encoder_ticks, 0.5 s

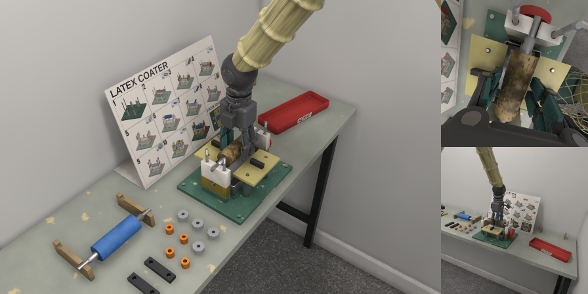R joints 143 4 -15 108 10 -35 83, 694 -383 120, 0 0 -100, -96 27 0, 56. Torso joints 605. Base. Camera 432 397 792, 29 -72 -63, -93 -37 0
3674,2096,1877,3282,2158,1650,2992,56,605,0,0,2048

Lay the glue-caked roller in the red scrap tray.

3675,2096,1877,3282,2159,1649,2992,33,605,0,0,2048
